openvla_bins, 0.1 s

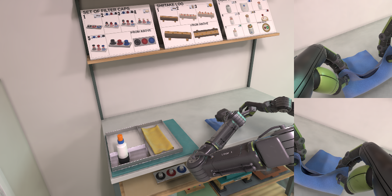R 560 108 1102, -40 74 54, -32 -66 68, 0, tips 16 41 122, 24 56 124, 6 55 124, -10 43 56, -22 42 51. L 460 136 1076, 35 59 73, 32 66 -68, 0, tips 16 -43 123, 23 -56 125, 6 -55 124, -10 -43 56, -22 -41 51. Base. Camera 699, -9 -91 -41

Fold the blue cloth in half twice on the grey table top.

126 122 133 123 129 126 0 128 128 128 128 128 128 128 128 128 128 128 128 128 128 128 126 123 133 121 129 127 0 128 128 128 128 128 128 128 128 128 128 128 128 128 128 128 128 128 128
